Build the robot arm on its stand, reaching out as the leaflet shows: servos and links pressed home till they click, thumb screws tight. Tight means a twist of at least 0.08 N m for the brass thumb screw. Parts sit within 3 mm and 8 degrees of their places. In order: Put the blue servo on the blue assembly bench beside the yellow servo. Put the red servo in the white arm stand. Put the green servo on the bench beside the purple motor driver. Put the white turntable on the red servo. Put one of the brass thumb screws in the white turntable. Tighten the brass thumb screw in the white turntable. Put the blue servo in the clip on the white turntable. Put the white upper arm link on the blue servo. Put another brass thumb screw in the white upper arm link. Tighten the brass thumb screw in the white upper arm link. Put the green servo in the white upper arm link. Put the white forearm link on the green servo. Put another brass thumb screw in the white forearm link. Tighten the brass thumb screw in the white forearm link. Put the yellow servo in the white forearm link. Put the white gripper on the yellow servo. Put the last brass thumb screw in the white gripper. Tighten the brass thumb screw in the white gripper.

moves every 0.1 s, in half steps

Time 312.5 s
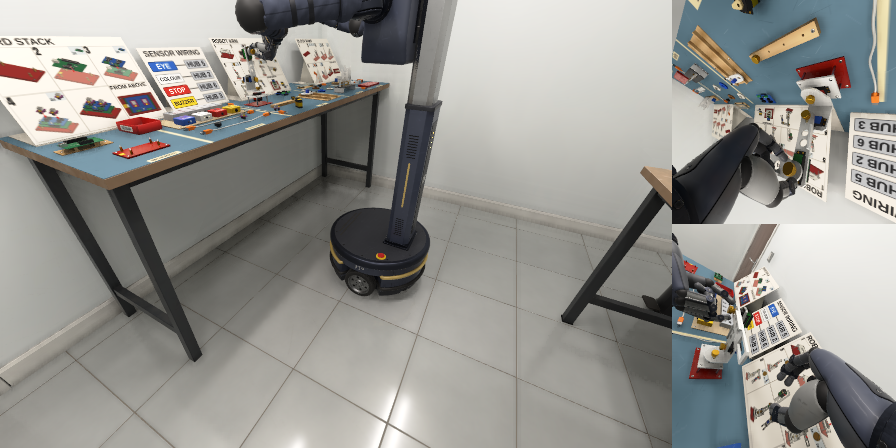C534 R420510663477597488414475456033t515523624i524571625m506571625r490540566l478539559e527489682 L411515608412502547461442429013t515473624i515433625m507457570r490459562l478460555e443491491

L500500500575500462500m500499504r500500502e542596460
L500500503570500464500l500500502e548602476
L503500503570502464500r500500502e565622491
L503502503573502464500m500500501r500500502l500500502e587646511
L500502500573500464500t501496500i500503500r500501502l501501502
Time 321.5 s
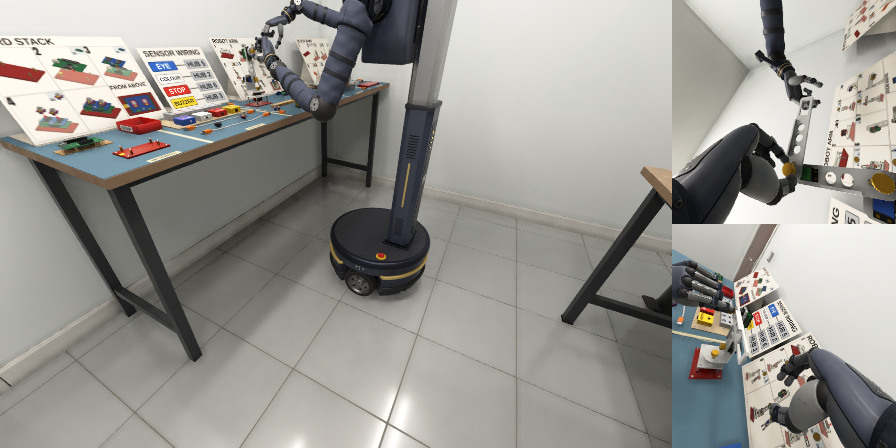C534 R420510663477597488414474456033t515523624i524571625m506571625r490540566l478539559e527489682 L411515608412501548466569436008t516470624i516438625m507457574r490460566l479460559e490552507

Lt500494498i501508498m500500499r500500499
Lt502481494i503519493m500500497r501500497l500500498
Lt503474490i505526489l501500497
L500500500499500501500t503477491i504522490m500500497r500500497
L500500503472502516500t503477492i504521492m500500497r500500497l501499498
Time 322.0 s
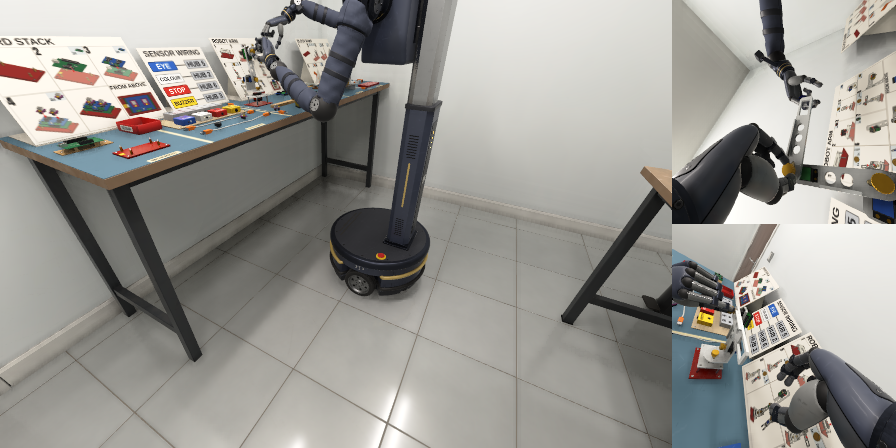C534 R420510663477597488414475456033t515523624i524571625m506571625r490540566l478539559e527489682 L411516608412501548466569436005t515468624i516440624m507457571r490460563l479460557e490552507

L502498504438502533500t503479493i504520492m500500497r500500497l501500498
L503498503421502542500t502480493i503518493m500500497r500500497l500500498e347364394
L500500503416502545500t502482494i501515494m500500497r500500497l500500498e357340422
L499500501416500545500t501485495i500512495m500500497l500500498e383340459
L500500500417500544500t501486496i501510497m500500497r500499498l500499498e412358490
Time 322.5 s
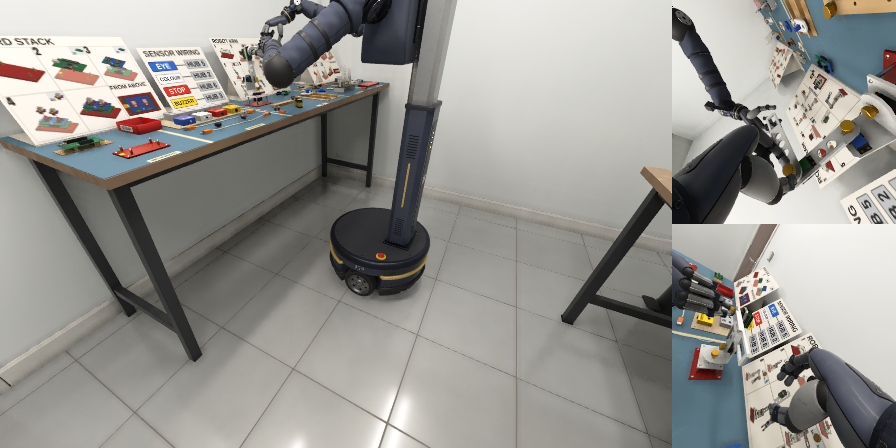C534 R420510663478597488414475456033t515523624i524571625m506571625r490540566l478539559e527489682 L411515608412500547453495412006t516469624i516441624m507457566r490460559l479460554e456519487

L500498500416502542500t500487496i501509497m500500497r500499498l500499498
L499498499412502544500i502510497m500499498e440382537
R499500499 L499500499405502549500r499499499
L501500501399502552500i502512496m500499499l500499499
L500498503398502553500
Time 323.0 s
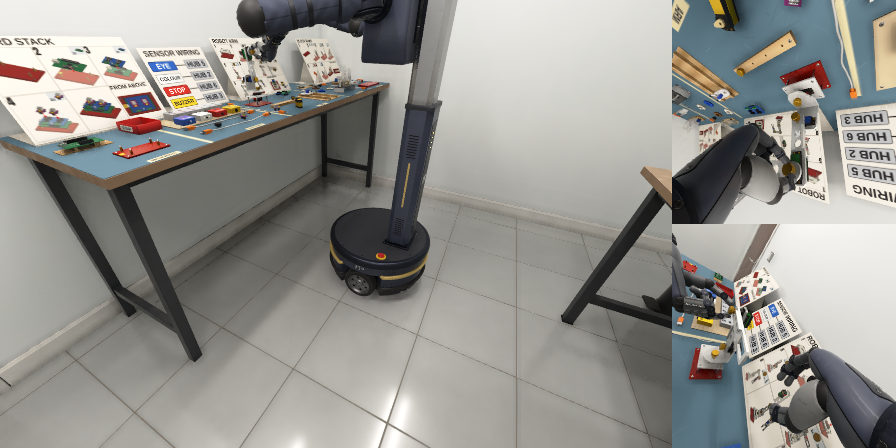C534 R420510663477597488414475456033t515523624i524571625m506571625r490540566l478539559e527489682 L411516607412500547476414456006t516468624i516439625m507456563r490459557l478459552e441489499

L500498503398502553500t500487496i502513495r500498499
L502498504399500555500
L502498504399500555500
L502498504399500555500t500485495i502514495
R501500501 L503498506423500544500t500493498i501507498e515466594
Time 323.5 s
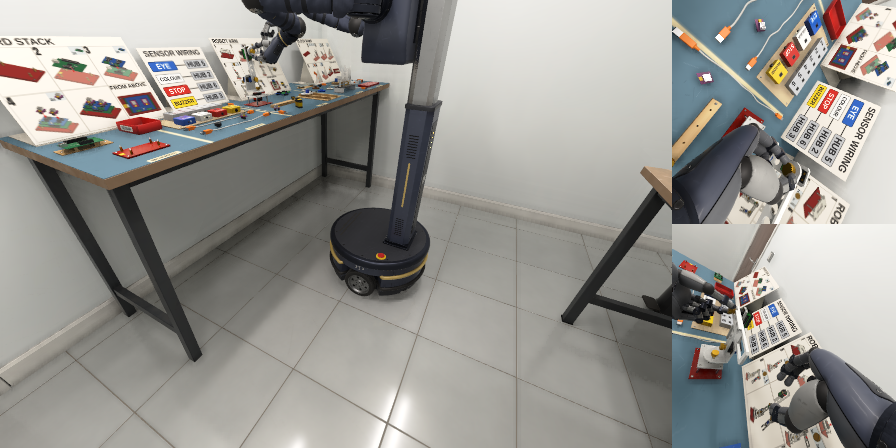C534 R420510663477597488414475456033t515523624i524571625m506571625r490540566l478539559e527489682 L411515607412501548526417549006t516468624i516439625m507455563r490457556l478458551e439474528

L505498507466498520500t501500500i501500500
R501498499 L502500504517498491500t500502500i500499500
L501502501565500464500t500503500i500498500
L503502500594500450500t499503500
L501500501601500445500t500502500i500499500
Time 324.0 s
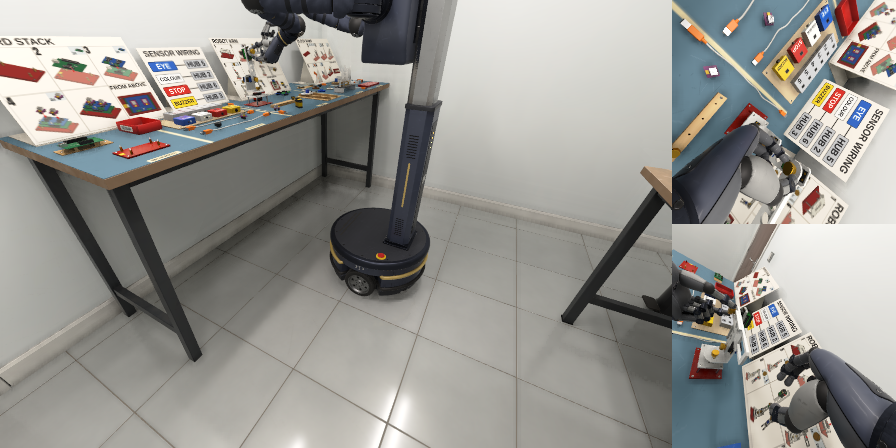C534 R420510663477597488414475456033t515523624i524571625m506571625r490540566l478539559e527489682 L411516608412501547512404526010t516471624i516436625m507455563r490457556l478458551e438476521

L500498503602500444500i500498500m500501502r500501502l500501501
L501498501603500445500t499502500i499497500m500501506r500502504l500502504
L501500501603500445500m500502507r500503505l501503504
L500500500603500445500r500501506l501501505
R499500499 L500500497597500450500t499501501m499500502
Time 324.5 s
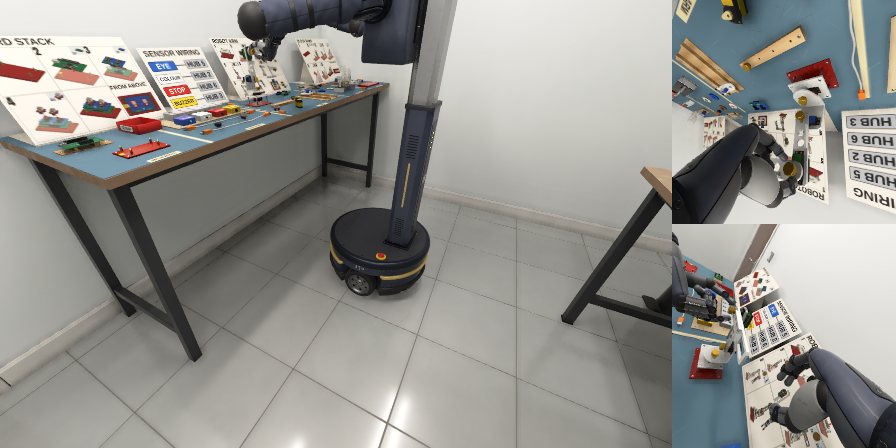C534 R420510663477597488414475456033t515523624i524571625m506571625r490540566l478539559e527489682 L411515608412502547465432436013t515473624i515433625m507458569r490460561l479461555e443495494

L501500499586500456500m499500502r500500504l500500503
L501500501580500459500i500499500m500500502e557604470
L503500503582500460500m500500502r500500502l500500502e572622489
L503500503584500458500m500500502e597648518
L501502501586500456500t500494500i500504500m500499503r500500501
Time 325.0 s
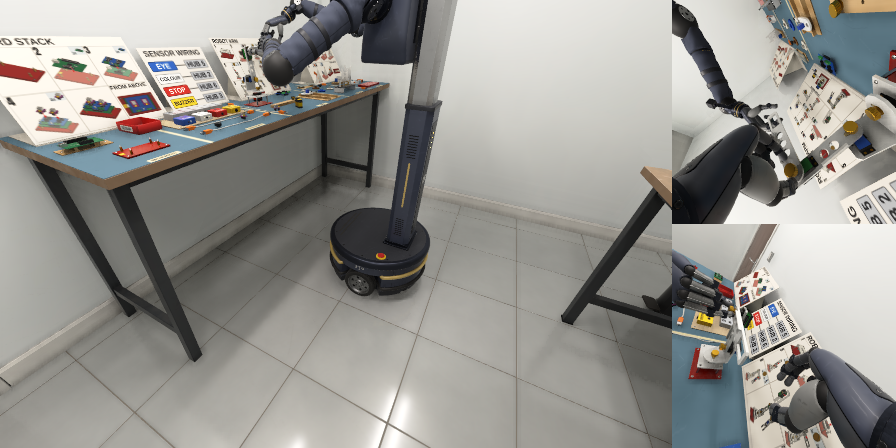C534 R420510663478597488414475456033t515523624i524571625m506571625r490540566l478539559e527489682 L411514609412502548453515413015t515474625i515431625m506458572r490460565l478461559e461526488

L500504497583500456500t500499500l500500501
L500504494577498459500
L500504494551496473500i500504500
L500506497515496492500t502490498i501505499m500499500r500500499l501500499
R500500500 L499500504471500517500t502479494i502516495m500500497r500500497l501500498
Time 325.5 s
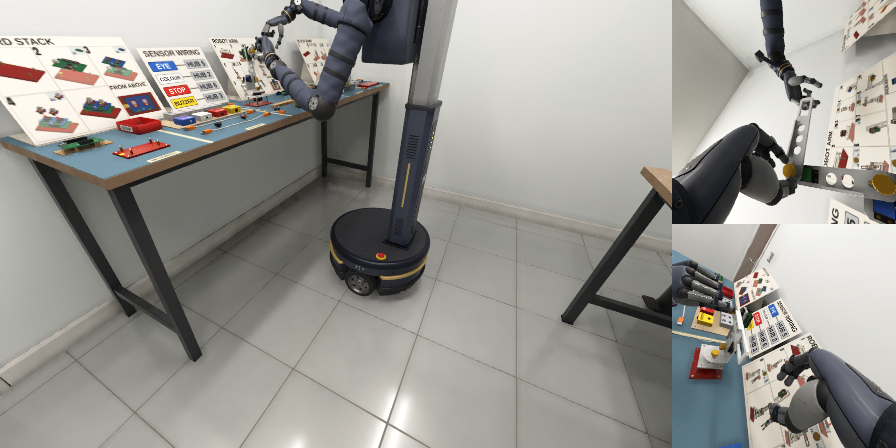C534 R420510663477597488414474456033t515523624i524571625m506571625r490540566l478539559e527489682 L411515608412502548466568435009t515472624i515438625m507457574r490460566l478461560e489551506

L499498504437502537500t500498500i500501500m499500500r499500500l501500500
L500498503422502545500t500493498i500504499e352366401
L501498501417500547500t500484495i502512496m500500498r500499498l500500498e360342428
L500498500416500545500t500477492i503518493r500500497e388344460
L500498500416502542500t499480493i503516494e415360493
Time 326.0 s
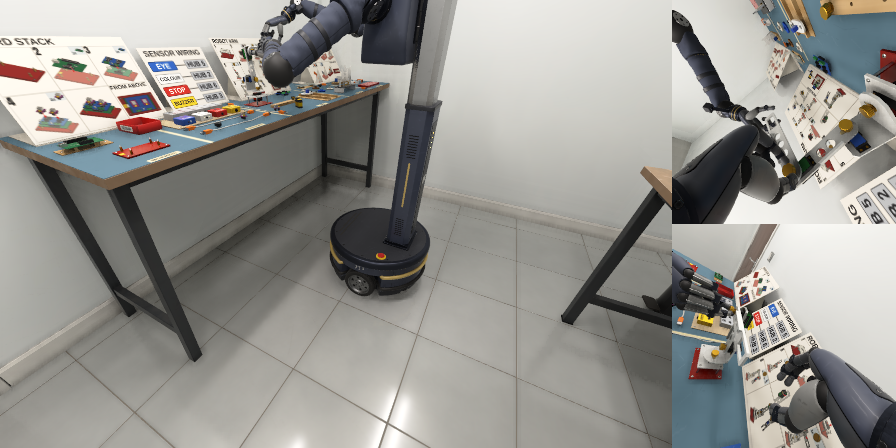C534 R420510663478597488414475456033t515523624i524571625m506571625r490540566l478539559e527489682 L411516608412500547453502412006t517469624i516440624m506457572r490459564l479460558e456518487

L500498500416502542500i503516494m500500497r500500497l501500498
L500498500412502547500t498482494i503515494m500500497l501499498
L501498501406502550500t498483495i502515495m500500497r500500497l501499498
L500498503399502552500t498485495i502514495m500500497r500499497l500500498
R500500500 L501498501398500553500m500500497l500500498
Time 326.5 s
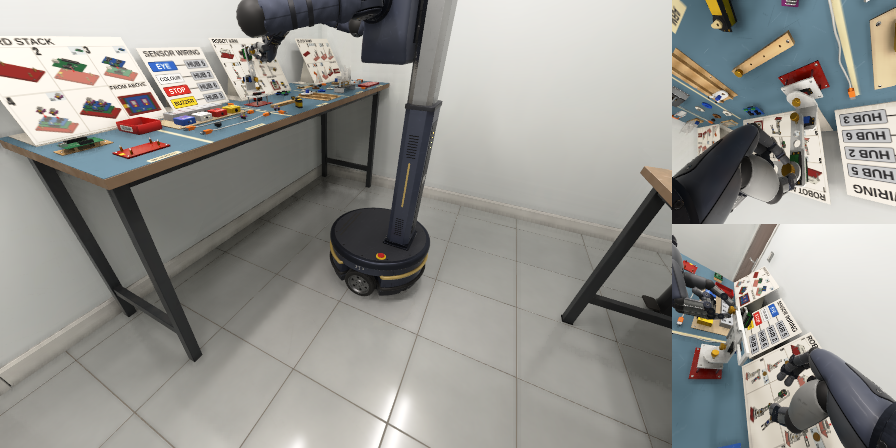C534 R420510663477597488414475456033t515523624i524571625m506571625r490540566l478539559e527489682 L411516608412500548477413458005t516469624i516440625m507456567r490459560l479460554e441488499

R501500501 L502498504398500553500t499487496i502512496m500500497r500499497l500500498
R501500501 L502498507398500553500t499489497i501511497m500500497l500499498
L503498506398500553500i501510497m500499498r500499498
L503500506399500555500t500490497i501509497
L502500507427500539500t500495499i501504499
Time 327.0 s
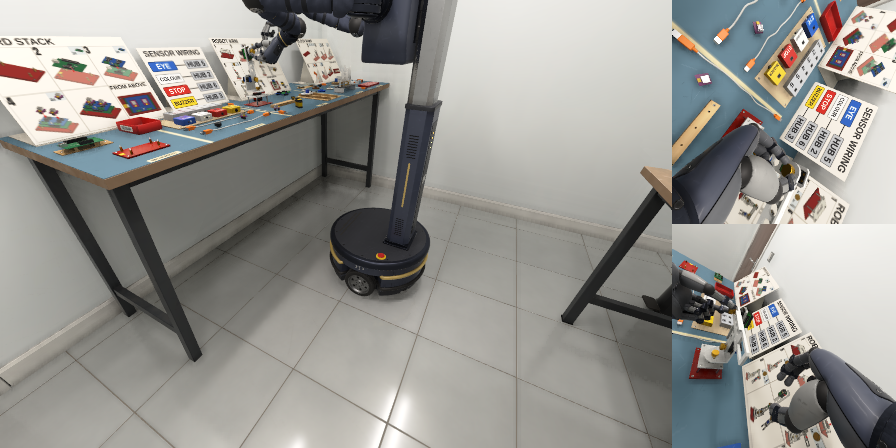C534 R420510663477597488414475456033t515523624i524571625m506571625r490540566l478539559e527489682 L411515607412501548522412542006t515469624i516440625m507456563r490458557l478459552e439473529

L502500507470500516500t500500499i501500500m500501501r500501501l500501501
Lt499502500i500499500m500501501
L503502506t500503500i500498500
Lt500504500i500497499
Lt500503500
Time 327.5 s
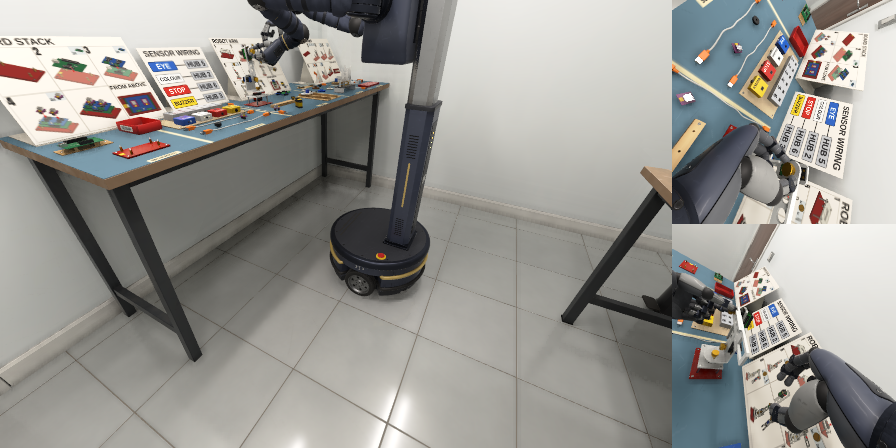C534 R420510663478597488414475456033t515523624i524571625m506571625r490540566l478539559e527489682 L411515608412501548532428561010t515472624i516437625m507456564r490459557l478460553e440472534

Li500498500
hold
L500500500510500495500t499501500
L500500500547500475500
R499500499 L500500497584498455500t499502501
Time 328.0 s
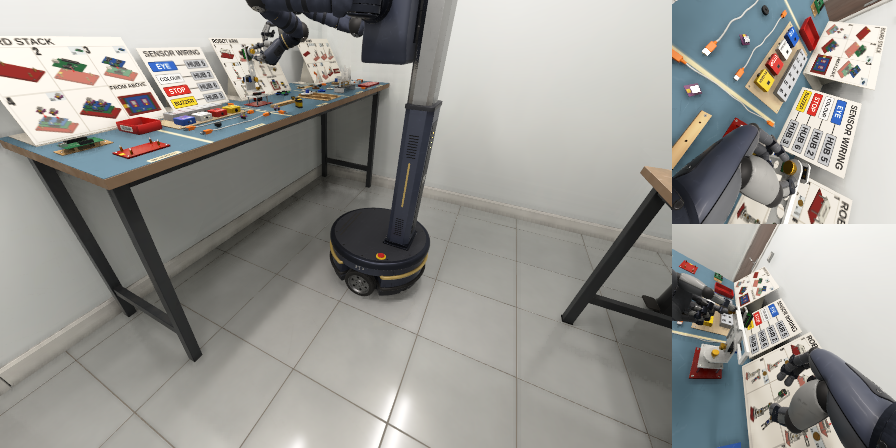C534 R420510664477597488414474456033t515523624i524571625m506571625r490540566l478539559e527489682 L411516609412501548525416549012t515472624i516435625m507456564r490459557l478460553e439474529

L500500494599498447500
L500500497601500445500t500501500i499499500m500500504r500500503l501500502
L501498499602500447500i499498500m500500506r500501504l500500503
L501498499603500445500m500500506l500501503
L500498500603500445500m500500505l500500502
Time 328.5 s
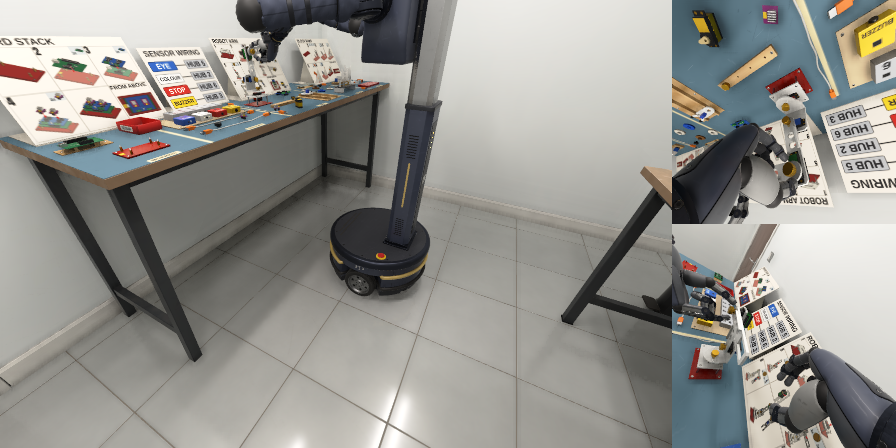C534 R420510663477597488414475456033t515523624i524571625m506571625r490540566l478539559e527489682 L411516608412501547476413457014t515474624i516433625m507457569r490460561l478460555e441490500

L500498500599500447500m500500504r500500502l500500502
R501500501 L503500500591502453500r500500502l501500502
R500500500 L503502500581502458500m499500502r500500502e553596462
L501502501579500461500r500500502l500500502e564612483
L501500501583500459500r500500502l500500502e584636506
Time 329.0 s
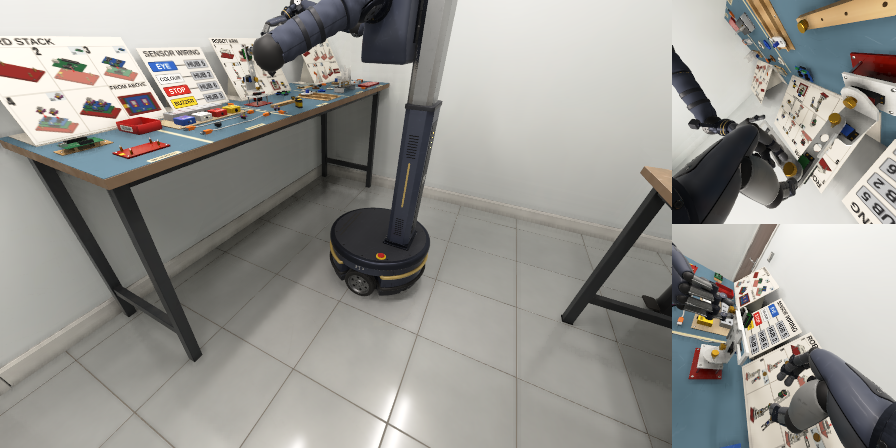C534 R420510663478597488414475456033t515523624i524571625m506571625r490540566l478539559e527489682 L411515608412502547453482414014t515474624i516433625m506457573r490460563l479461558e454515487

R501500501 L501500501584500455500t500497500i499503500r500500502
L501502499584500455500i499504500
L501504496584498455500t501501500i500504500
L500502494564496468500t501499500i499499500
L500504497528496487500t502489498i502509497m500500499r500499499l501500499
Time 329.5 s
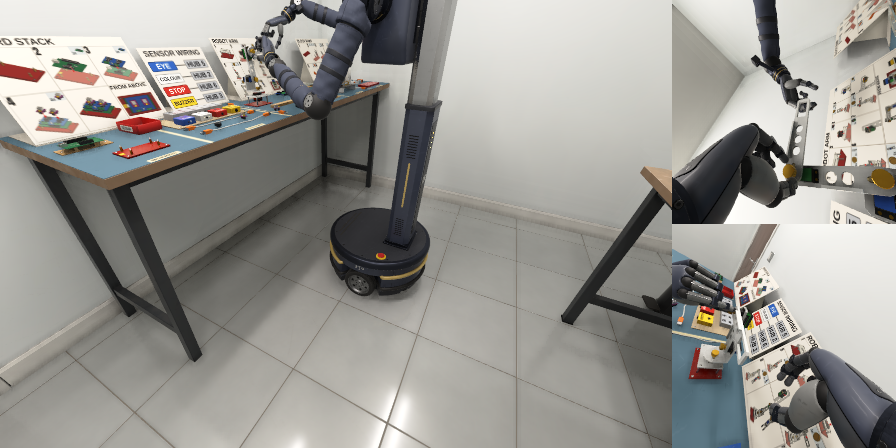C534 R420510663477597488414475456033t515523624i524571625m506571625r490540566l478539559e527489682 L411515608413501549465567435013t515474624i515436625m506457574r490460566l478461559e488551505

R499500499 L499502501483498509500t503475492i504523491m500500497r500500498l500500498
R499500499 L499500504445500531500t504464484i506534483r500500497l501500497
L500496503423502544500t504465484m501500497r500500497
L500496500416502545500i504528485m501500497r500500497l501499498e353340415
R503500503 L500496500413500548500t502468486i504525487m500500497r500500497l500500498e380340454
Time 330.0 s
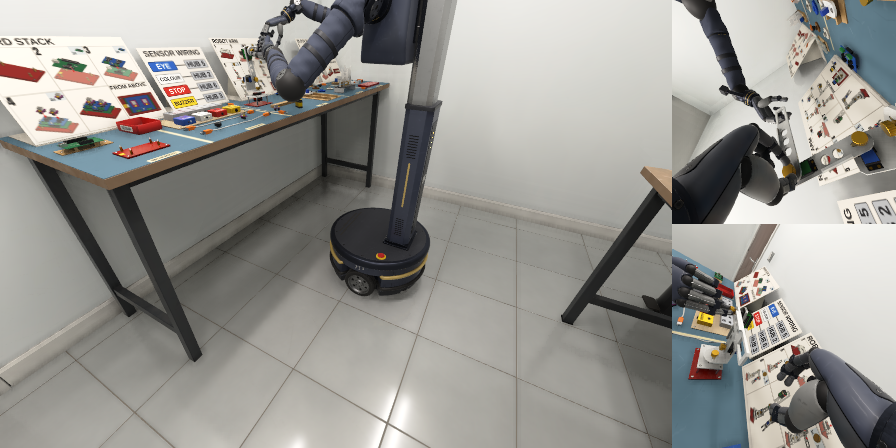C534 R420510663478597488414475456033t515523624i524571625m506571625r490540566l478539559e527489682 L411516608412501548453516413005t517469623i517442623m507457570r490460562l479460556e463528489

L499496499409500550500t501471488i503523489m500500497l500500498e407358489
L497496497403502550500t501475491i503520492m500500497r500500497l500500498e427382518
L499496501401502550500t500480493i502516493m500500497l500499498
R500500497 L499496501402502552500t500484495i502514495l500500498
L500494500432502536500t500494498i502506498m499500500r499500500l501500500
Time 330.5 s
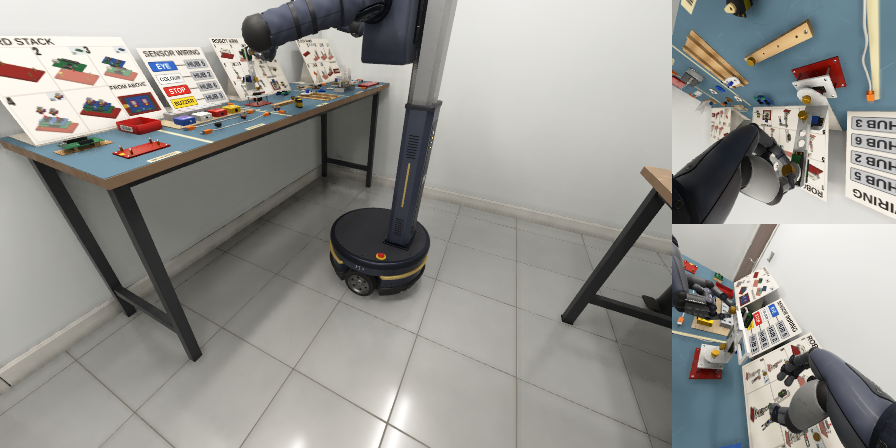C534 R420510663478597488414475456033t515523624i524571625m506571625r490540566l478539559e527489682 L411516608412500547466431436005t517468623i516440624m507457566r491460559l479460553e444497495

L500496503476502511500t500501500i501501500m500500502r500500501l500501501
L502498504530500481500t499503500i500500499
R500498500 L502498504576498458500t498503500i500499500l500500501
R500498500 L503500503591500450500t499503500i500498500
L501500501590500452500i500499500
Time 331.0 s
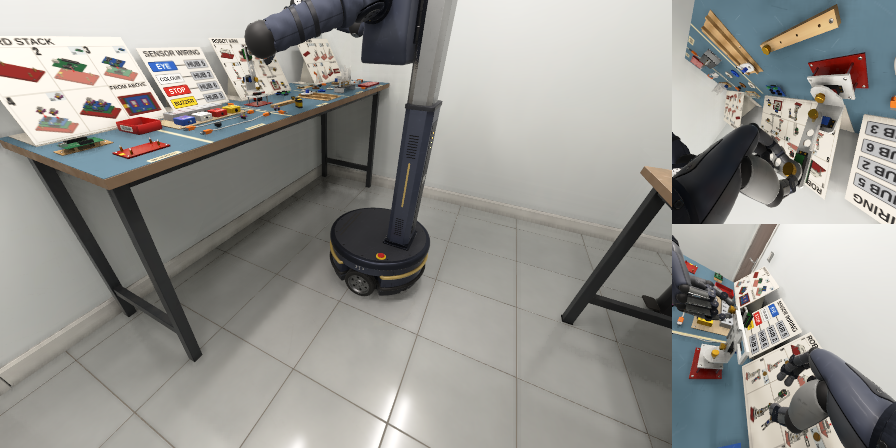C534 R420510663478597488414475456033t515523624i524571625m506571625r490540566l478539559e527489682 L411515608412501547457454422010t517472623i517438625m507457567r491460559l479460554e448506489

L501498501591500453500e574620484
L503500503592500451500t499502500i499498500m500500503r500500502l500500502e595640511
L503502503592500451500t498497501i498501501m500500507r499500507l500501505
R500500497 L501504499592498451500t499501501i499501501
L498506496584496455500
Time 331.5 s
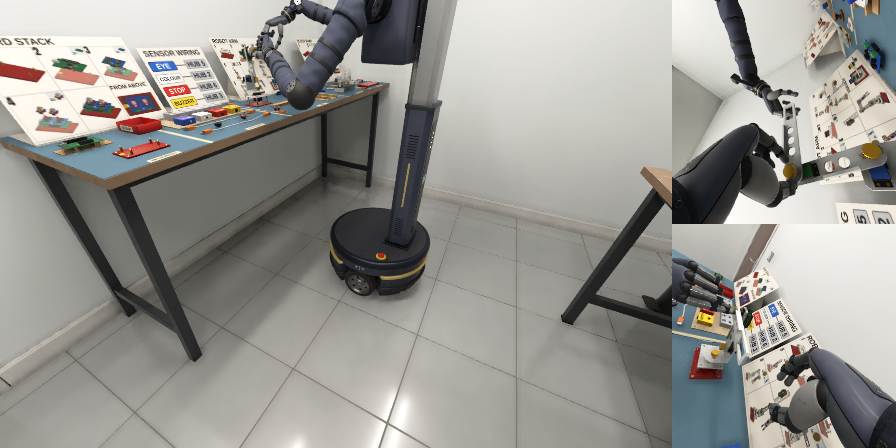C534 R420510663478597488414475456033t515523624i524571625m506571625r490540566l478539559e527489682 L411515609413501549458549424012t514474625i515437625m507457573r490460565l479461558e477544498

L498506496550496475500t501495499i500503499r500499501
L500504497508498497500t501482495i502514495m500500498r500499498l500500498
L499500501461500522500t502472491i504524490m500500497r500500497l501500497
R497500497 L500498503426500541500t500496499i500504499m499500500r501500500l501500500
R500500500 L501498501412502550500t501484495i503514495m500500499r500500499l501500500e348350406
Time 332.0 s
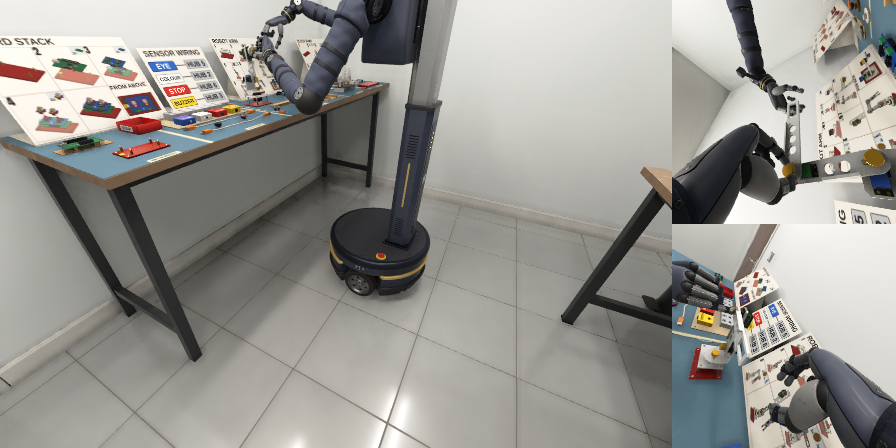C534 R420510663478597488414475456033t515523624i524571625m506571625r490540566l478539559e527489682 L411515608412501548457540419006t518470624i516441624m506457572r490460564l479461557e474541495

L500500500409502550500t500473489i505524489m500500497r500500497l500499498e365334437
L499502499403500550500t498473489m500500497r500500497l500500497e396352478
L499500499399500552500t495475491m500500497r500500497l501500498e419372513
L500500500398502553500t492478492i504523490m500500497r500500497l501499498
R497500497 L499500499399502552500t491480493i504522491m500500497l501499498
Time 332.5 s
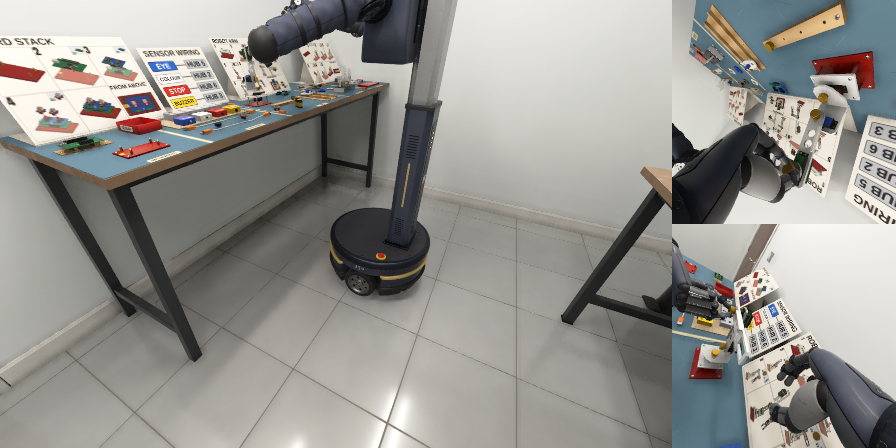C534 R421510663477597488414474456033t515523624i524571625m506571625r490540566l478539559e527489682 L411516608412500547459450424003t523466623i516441624m506457569r490460561l479461555e447504491

R499500499 L500494500428502538500t491484494i504519492m500500497r500500497l500500498
L506488505470502516500t498487495i500513495m500500497r500499497l500500498
R506498503 L511492512t499493498i498504499m500500497
Lt498497499i497501500
Lt498498500i499500501m500499498l500499499
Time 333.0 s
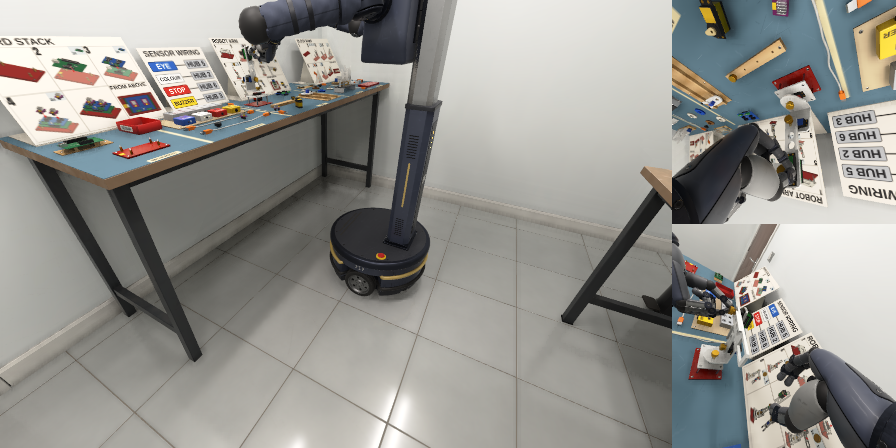C534 R420510663478597488414475456033t515523624i524571625m506571625r490540566l478539559e527489682 L409517606411502546474415454000t518461622i519450623m506457564r490459557l479460552e442495497

Lt498500500i499497501m500499500l500499500
L511490515507502498500t498506501i498490502m500500502r499500503l500501503
R504498504 L511490515508502497500t498511501i497484502m500500508r500501504l501502507
L511490515510504498500t498511502i497483503m500500508r500501508l500501506
L512492516533502484500t499508501i497481503m500500508l500500504
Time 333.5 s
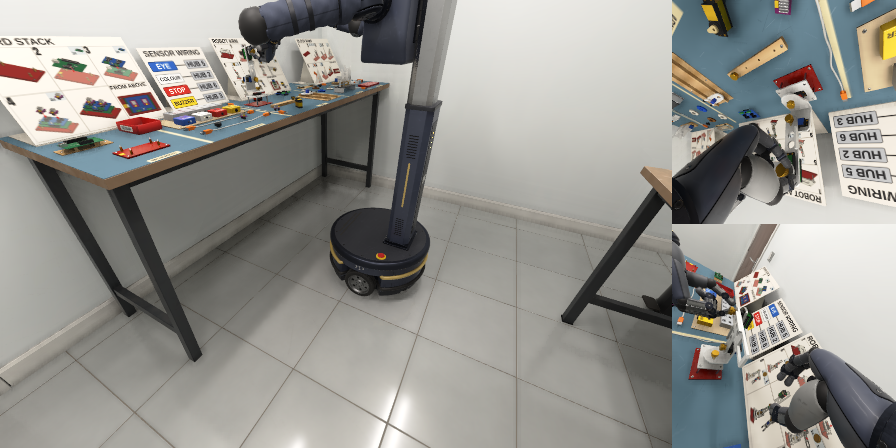C534 R420510663478597488414475456033t515523624i524571625m506571625r490540566l478539559e527489682 L409516606412502547473417452006t515471624i518444623m507456570r490460562l479461557e443496497

L514494518568502464500t500498501i497488503l500500502
L503498506584500455500t501492499i500504499
R497500494 L498500496587498455500t502479494i503521494m500500498r500499499l500500499
L498504493561500469500t504467487i506533487m500500497r500500497l500500497
L500506497526500486500t506464483i506532484m500500497l501500497
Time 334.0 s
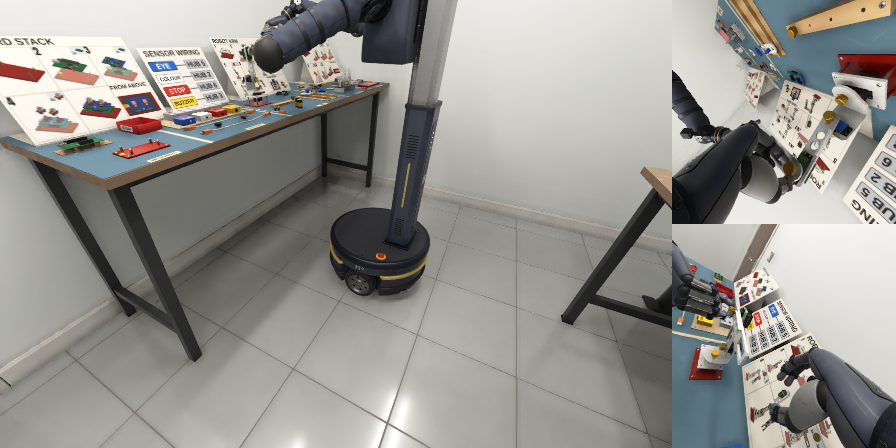C534 R420510663477597488414475456033t515523624i524571625m506571625r490540566l478539559e527489682 L411515608412501548453475415004t511467623i516439624m507456572r490459564l479461558e453513487

Lt508468485i506530485m500500497r500500497l501499497
L501504499500500500500t510469486i506529486m500500497r500500497
L500502497488500508500t510471487i505526488m500500497l500499498
L501504499471500517500t509474489i504523490m500500497r500500497l500500498
L501504499460500520500t508478491i504521491m500500497l500500498
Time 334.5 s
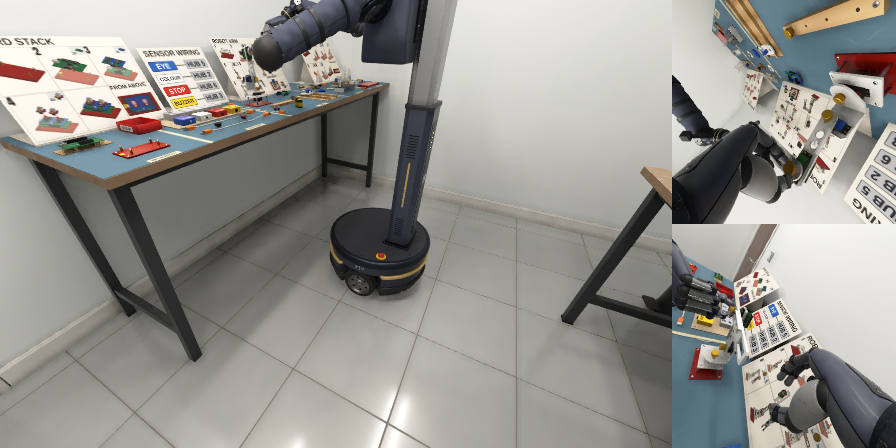C534 R420510663477597488414475456033t515523624i524571625m506571625r490540566l478539559e527489682 L411515608412501547455470416003t511466623i516440624m507456568r491460560l479460554e451510488

L501506499456500522500t506481493i502518493m500500497r500499497l500499498
L500508497456500522500t503482493m500500497l500499498
L500508497456500522500t502482494i502517494
R499500499 L500506497454500521500t501483494i503516494m500499498r499499499l500499499
L500506497454500521500t499484494i503516494
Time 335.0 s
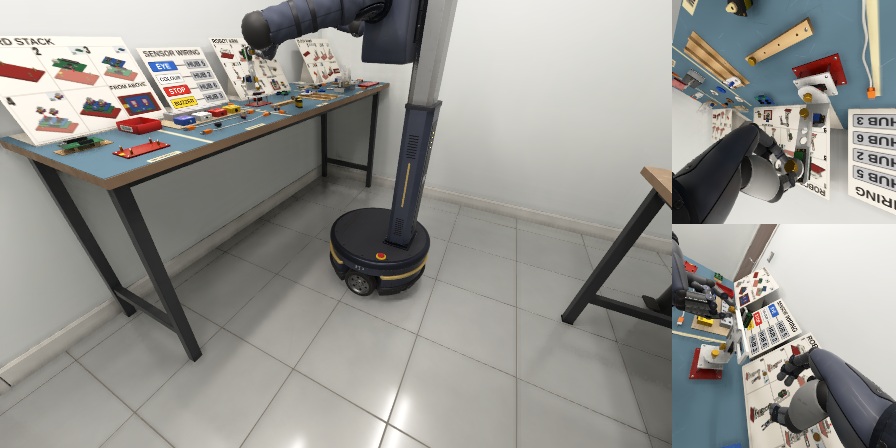C534 R420510663477597488414474456033t515523624i524571625m506571625r490540566l478539559e527489682 L411514608412500548467427441004t519466624i516439625m507456564r490459557l478459551e444497494

L498508496468498514500t497484494i503515494r499499499
L498508496486498506500t495484494i503517494r500499499
Lt494482493i503519492
Lt499481493i504520492r500499499
R500500497t500498500i500501500m500502500 Lt500483494i503518493
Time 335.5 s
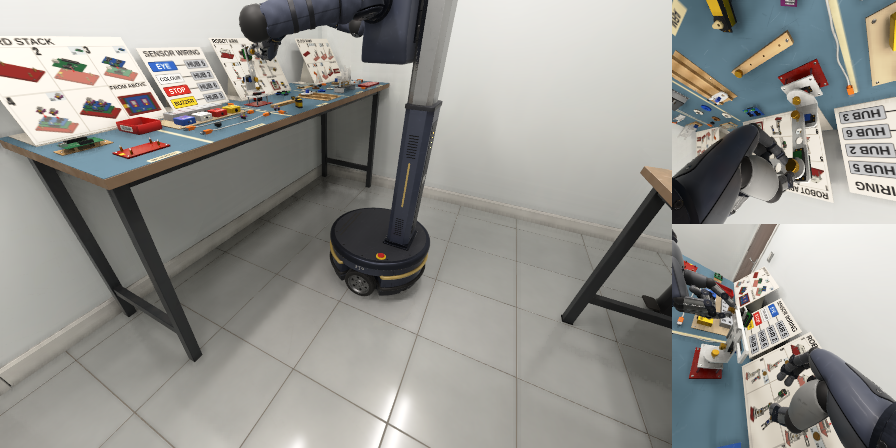C534 R420510663477597488414474456033t515523624i524571625m506571625r490540566l478539559e527489682 L411514609412500548473417452002t515465623i516440624m507455563r490458556l478458551e442494498

R521498486501500499500t500497500i500502500 Lt500493498i501508498
R550498472503500497500m500502500 L497508492t501501500i500499500r500501500
R574496459503500494500 L513500480501494493500t504504501i500497500
R591496450504500493500e567496536 L531490466505490486500t504505501i500496500
R599500441504498493500e567492533 L524468470511484473500t502505500i500497500
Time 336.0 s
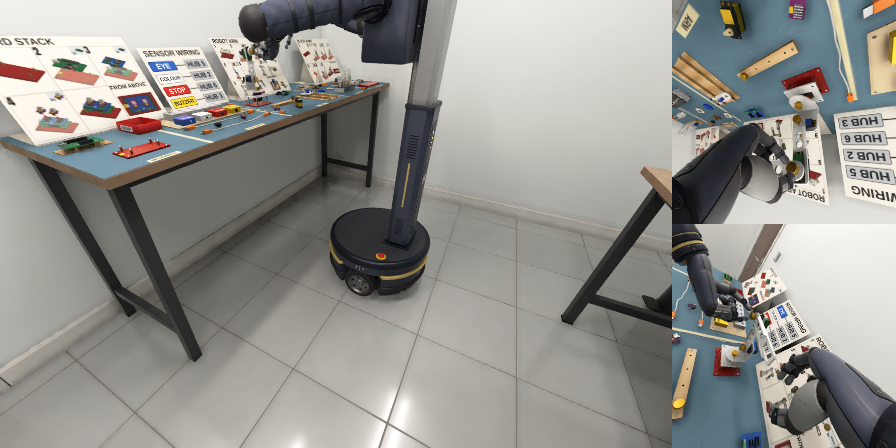C534 R436509656481598491413478455037t515521624i524573625m506573625r490540566l478539559e539490689 L414514605411504545471419450005t515467623i516438624m507455563r490458556l478458551e443494495

R602506435502498491500 L501450487516476458500t500506501i499496501m500501505r500501502l501502502
R594518432504498490500 L479450500522472449500t499505501i499496501m500501506r500501506l500501503
R583530426505498488500 L469460504521470447500r500501505l501502506
R564544415505498488500 L465472503521470447500t500505500i500495500l500501504
R542558406504498490500 L465480503521470447500m499500502r500500502
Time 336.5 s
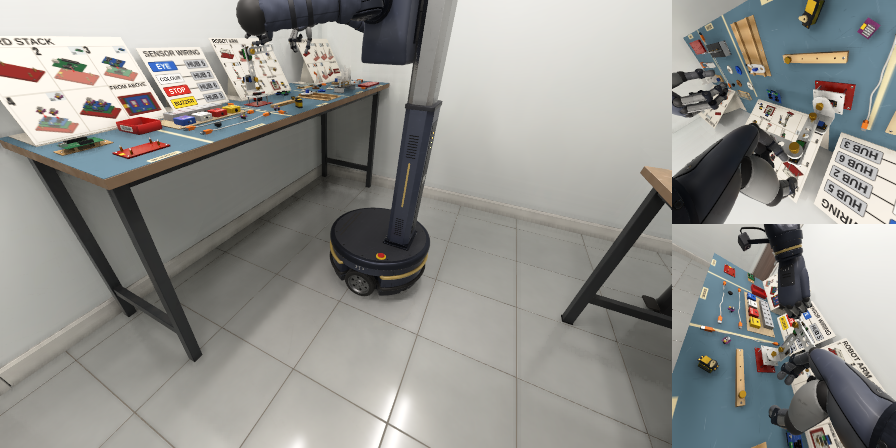C534 R460516636489599495412488453037t515520624i524573625m506573625r490540566l478539559e550491693 L410504603412540525455448427014t515474624i515432625m507456569r490459561l479460556e441489499

R521570403504498490500 L466486505521468447500m499500502r500500502l500500502
R501576406502498491500 L466488507520468448500t500502500m500500502
R488578409502498491500 L466492507520470448500m500500502r500500502
R481576410504500493500e430536453 L466494507520470448500m500500502r500500502l500500502
R480574417503500494500 L465496506520470448500m500500502r500500502
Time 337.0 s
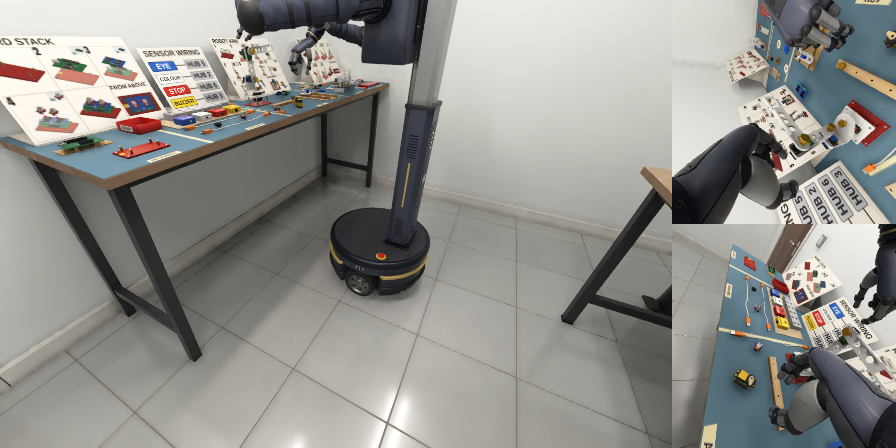C534 R461536610497600498412497452037t515520624i524573625m506573625r490540566l478539559e534501684 L401503604437577514463487408019t515477624i515429625m506457571r490460564l478460558e440489505

R484572426503498494500 L465498503522470449500m500500502r500500502
R489564447 L465502506522470449500m500500502
R494552471 L463502505520470448500
R499534489500500500500 L466502505519470449500
R501512496 L469502504519472455500
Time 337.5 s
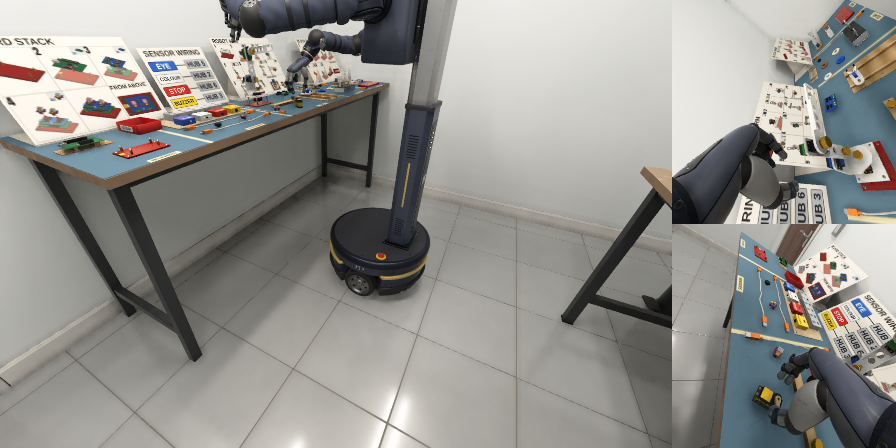C534 R458552597500600500413500451037t515520624i524573625m506573625r490540566l478539559e527510674 L393504605478596518493517402020t515477624i515429625m506457574r490460566l478460560e439491512

L473502503517478464500
L480502501511484473500
L489502501508490483500
R501500501 L496500502
hold
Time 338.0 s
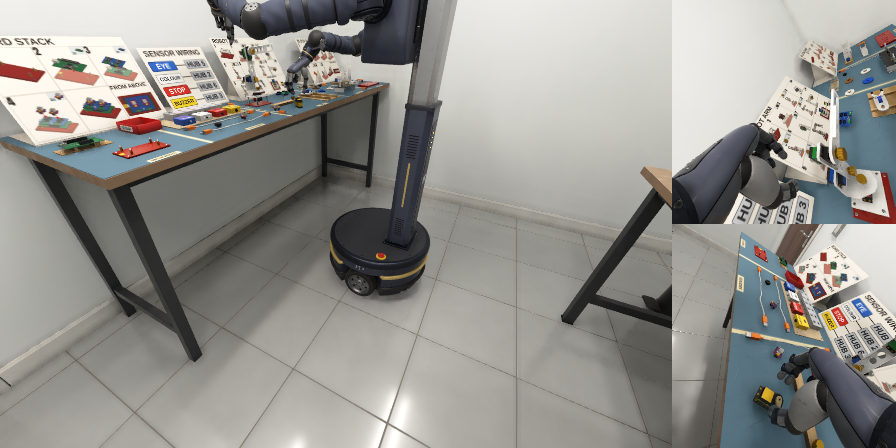C534 R458552597500600500413500451037t515520624i524573625m506573625r490540566l478539559e527510674 L389504606497596526511527404020t515477624i515429625m506457574r490460566l478460560e439492515

hold
hold
hold
hold
R501510501501502501500
R501522501
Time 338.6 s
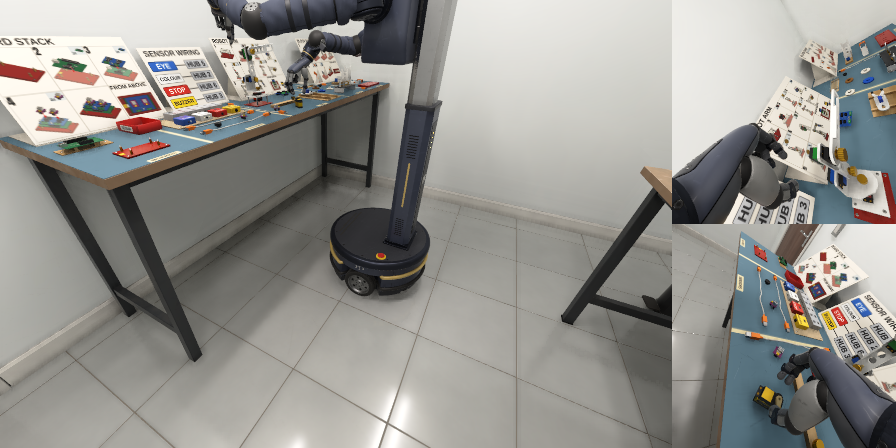C534 R458553597500600500412500452037t515520624i524573625m506573625r490540566l478539559e527510674 L389504606497596526511526404020t515477624i515429625m506457574r490460566l478460560e439492515

R500526500t500505500i500498500m500497500r500500499
R500526500t500502500m500498500r500499500
R500522500t501507499i500497499m500496499r500500499
R500518500t500502500i500497500m500497500r500500501
R500512500t500503500i500496500m500495500
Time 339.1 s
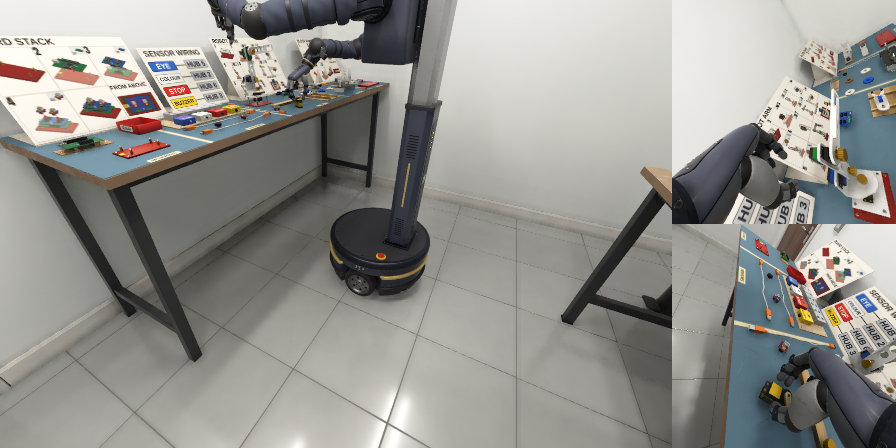C534 R458560597500600500412500452029t515526624i524570625m506569625r490540566l478539559e528514673 L389504606497596526511526404020t515477624i515429625m506457574r490460566l478460560e439492515

Rt500502501
Ri500496500m500495500
R501500499t500503500i500496500m500495500
Rt500504500i500496500m500495500
Rt500505500i500496500m500495500
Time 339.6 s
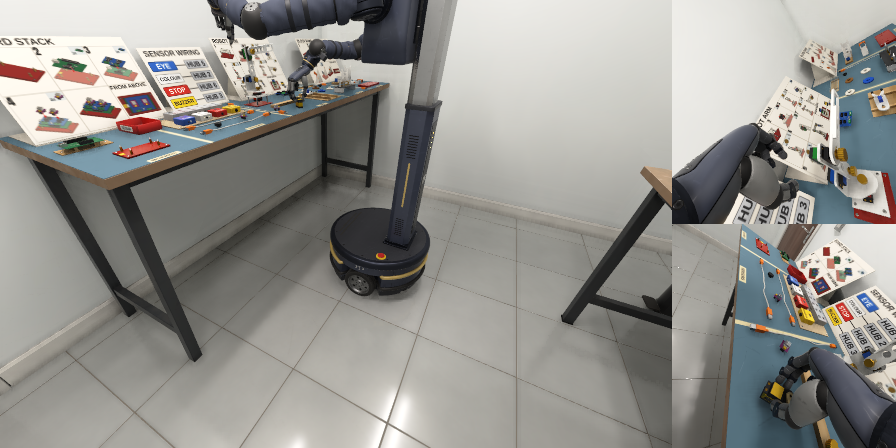C534 R458561597500600500412500452020t515529624i524564625m506562625r490540566l478539559e529514673 L389504606497596526511526404020t515477624i515429625m506457574r490460566l478460560e439492515

Ri500496500m500499500
Rt500499500i500496500
R501498501t500502499i499500500m500498499
R501482501t500510497i499497499m500494498r500500498
R500462500501502501500t501519495i499495498m499491497r500500497l501500497
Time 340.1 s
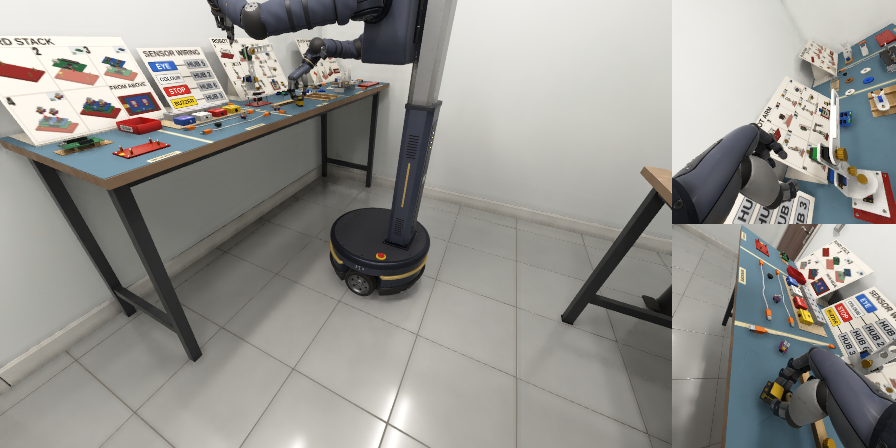C534 R458558597500600500412500452016t515530624i523562625m507561625r490540566l478539559e529513673 L389504606497596526511526404020t515477624i515429625m506457574r490460566l478460560e439492515

R497444503500504508500t502522493i499491497m499490496e495474512
R496436507501508517500m499489495r500500497
R494444519501514528500i499490497r500500497l501501497
R490454526502516540500
R487460532502520545500r500500497
